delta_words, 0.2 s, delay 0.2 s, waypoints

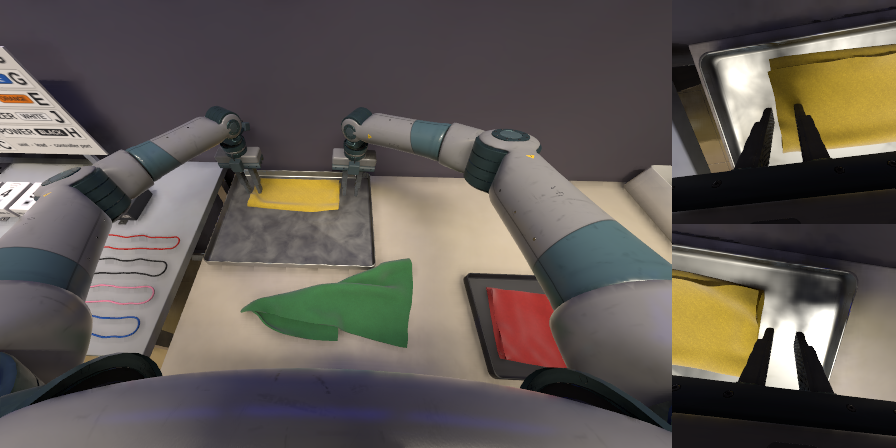R 50 633 571, -3 100 0, 100 3 -4, 29. L -291 636 585, 3 100 0, 100 -3 -4, 29. Base. Camera 661, 0 83 56, 100 0 0

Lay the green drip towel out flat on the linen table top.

R right 11 up 39 tipright 2 L left 11 up 39 near 1 tipleft 2 B500501500
